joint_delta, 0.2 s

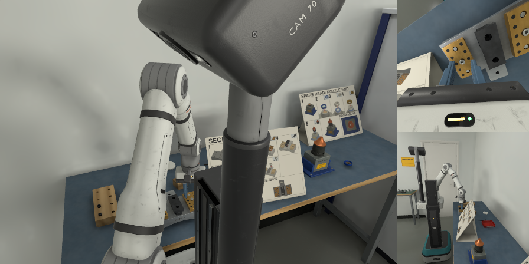R joints 126 34 114 0 31 168, -225 -390 87, -1 -1 -100, 91 -41 0, 31. Torso joints 588. Base. Camera 79 369 806, -36 -81 -47, -91 41 0

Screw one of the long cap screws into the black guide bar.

R494487505501508471501
